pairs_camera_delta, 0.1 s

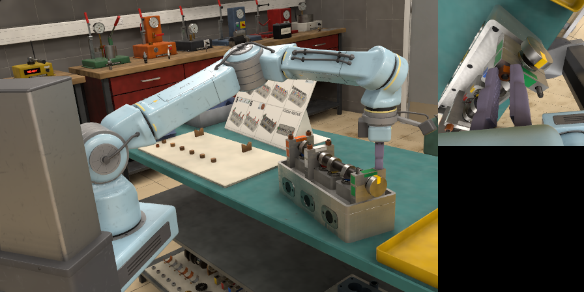R 339 35 964, 9 95 31, -33 32 -89, 12. Base. Camera 535, -9 -94 -32

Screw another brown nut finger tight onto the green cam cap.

position x=-1 y=-1 z=+0 rotation rx=+0.9 ry=+9.0 rz=+3.0 grip=-12 | base forward=+0 left=+0 turn_left=+0.0
